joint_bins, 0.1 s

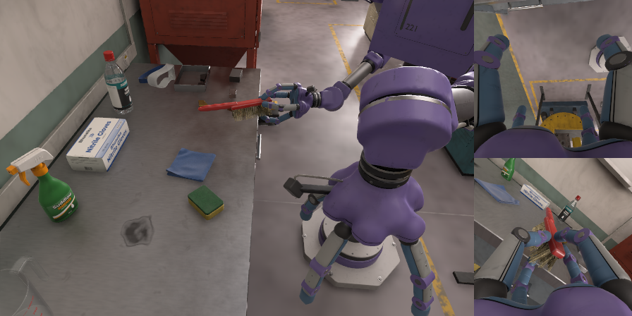R joints -52 -5 123 -111 -45 -126, 348 -398 87, 81 -59 3, -58 -80 -14, 30, tips 0 -19 179, 17 -1 178, 0 31 182, -58 0 180. L joints 74 -6 34 48 -141 141, 787 199 252, -2 8 -100, -13 -99 -8, 195, tips 0 110 179, 110 0 179, 0 -110 179, -110 0 179. Camera 1112 256 702, -51 -54 -67, -73 68 1

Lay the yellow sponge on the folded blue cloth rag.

128 128 126 125 125 126 19 128 128 128 128 128 128 128 128 128 128 128 128 128 128 128 128 128 128 255 128 128 128 128 128 128 128 128 128 128 128 128
